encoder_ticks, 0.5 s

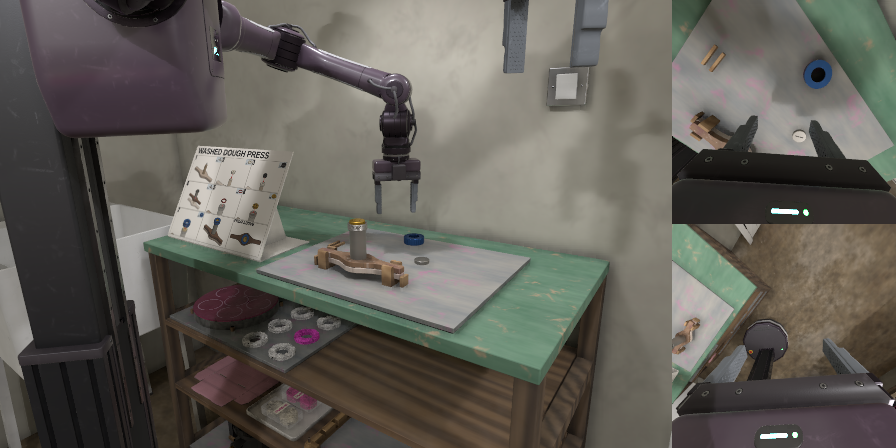R joints -31 142 40 104 -73 40 142, 475 -253 1277, 0 0 -100, 0 -100 0, 110. L joints 80 59 -102 79 -69 -1 16, 493 395 968, -1 -1 -100, 100 -7 -1, 74. Torso joints 892. Camera 211 -698 1253, 11 95 -27, 99 -13 -4
1696,3668,2502,3232,1218,2504,3668,110,2955,2724,890,2951,1264,2036,2232,74,892

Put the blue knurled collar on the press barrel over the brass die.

1697,3667,2502,3234,1217,2503,3668,110,2867,2537,900,2518,1317,2137,2298,74,892
